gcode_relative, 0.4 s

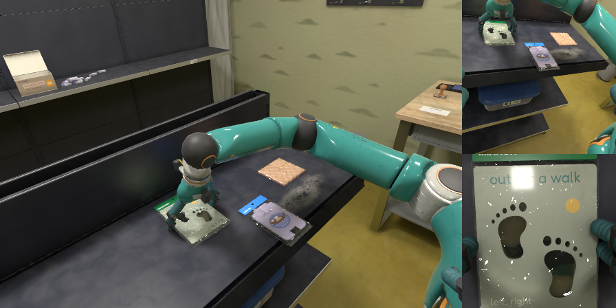R 622 -310 1018, 23 -27 -94, -70 -71 3, 105, tips 0 -65 146, 12 54 147, -12 61 146. L 334 71 1231, 27 -90 -35, -91 -35 20, 126, tips 0 75 145, 12 -74 147, -12 -74 147. Camera 476 230 1517, 6 -85 -52, -100 -3 -5

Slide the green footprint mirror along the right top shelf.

T1 G91 G1 X-19.4 Y-42.7 Z-0.1 A0.0 B0.0 C-0.2 S90.4
